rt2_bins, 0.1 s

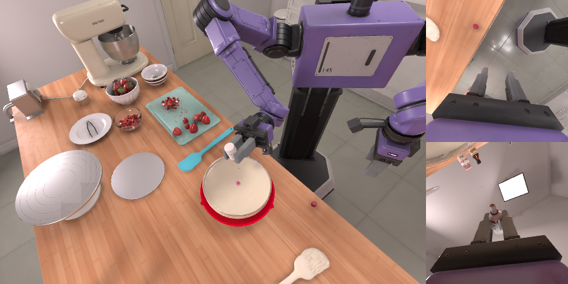R 564 -361 1137, 86 -50 11, 46 85 26, 25. L 517 -4 1066, 0 0 -100, -94 34 0, 40. Camera 883 -318 1593, -61 -17 -78, -15 98 -10

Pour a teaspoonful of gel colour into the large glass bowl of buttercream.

0 128 128 128 128 128 127 206 128 128 128 128 128 128 146
